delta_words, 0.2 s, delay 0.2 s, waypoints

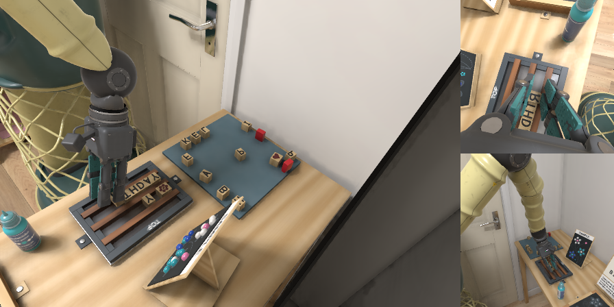R -199 473 335, -10 92 -38, -72 20 67, 23. Camera 536, 7 71 70, 99 -10 0

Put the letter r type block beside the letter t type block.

R right 5 down 9 near 4 tipaway 7 tipleft 7 close 7
